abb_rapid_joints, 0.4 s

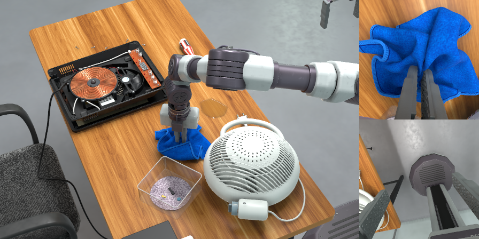R joints 132 -1 -88 98 -84 42 -167, 371 69 1063, 0 0 -100, 0 -100 0, 104. L joints -36 114 -3 89 -49 19 69, 366 597 770, 0 0 -100, -57 -82 0, 8. Torso joints 605. Camera -767 1029 2171, 64 -24 -73, -40 -92 -4
T_ROB_R: MoveAbsJ [132.3,-1.4,-87.5,98.3,-83.6,41.9,-166.8], vmax, fine, tool0;
T_ROB_R: g_MoveTo 104.0;
T_ROB_L: MoveAbsJ [-36.2,113.5,-2.9,89.4,-48.7,19.1,69.0], vmax, fine, tool0;
T_ROB_L: g_MoveTo 8.5;
Set_torso [605.4];

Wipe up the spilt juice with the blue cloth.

T_ROB_L: MoveAbsJ [-36.5,113.6,-2.7,89.3,-48.6,19.2,69.1], vmax, fine, tool0;
T_ROB_L: g_MoveTo 4.4;
